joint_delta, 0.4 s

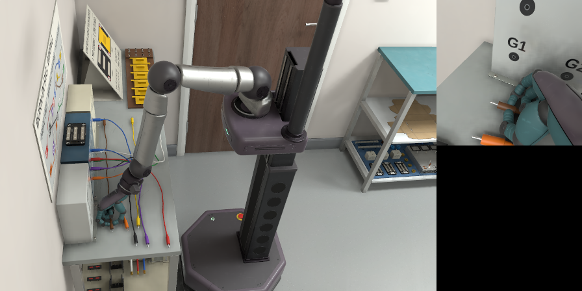R joints -17 74 3 91 -16 -29 39, 569 250 -3, -2 43 -90, 100 5 0, 0, tips 18 35 106, 19 56 107, 7 44 64, -9 41 57, -21 40 52. Torso joints 858. Base. Camera 494 1208 1295, -20 -70 -68, -98 17 11

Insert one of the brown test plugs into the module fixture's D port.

R386391441573746548516500t501503499i501496499m500500499r500502499l500501499 B500500500
